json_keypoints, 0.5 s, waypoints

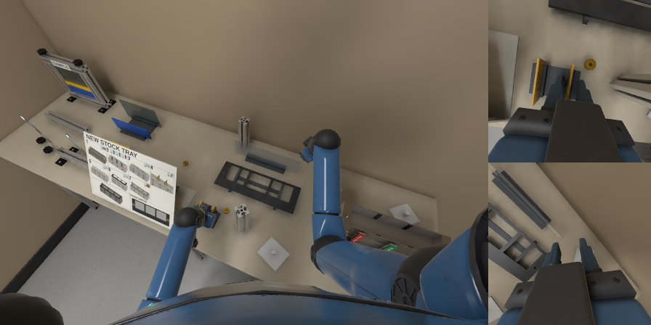R 593 -319 184, 43 -9 -90, 44 -85 30, 38. L 432 93 48, 38 -21 -90, -48 -87 0, 30. Base. Camera 101 -7 908, 55 -6 -83, -10 -99 0
{"right": {"points": [541.5, -308.1, 291.4, 580.2, -294.1, 174.9, 606.1, -343.4, 192.2]}, "left": {"points": [386.4, 118.4, 155.8, 419.5, 70.9, 47.7, 443.8, 114.8, 47.5]}, "base": [0.0, 0.0, 0.000]}

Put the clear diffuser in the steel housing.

{"right": {"points": [541.5, -308.0, 291.4, 580.2, -294.1, 175.0, 606.1, -343.4, 192.3]}, "left": {"points": [386.6, 118.4, 155.7, 427.0, 84.0, 47.6, 436.8, 101.7, 47.5]}, "base": [0.0, -0.1, 0.000]}
